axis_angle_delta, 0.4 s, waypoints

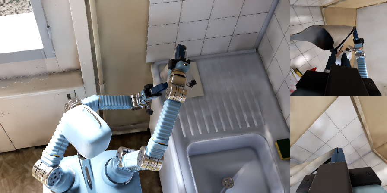R 304 -471 1253, 96 -29 3, -16 -45 88, 2. L 296 -416 977, -14 -58 80, -31 79 52, 21. Camera -719 -84 2672, 49 -12 -86, -18 -98 3

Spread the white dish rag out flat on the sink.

right position: 0.0 0.0 0.0; rotation: 0.21 -0.92 -0.32 0.1; gripper: 0.0
left position: 0.0 -1.1 1.5
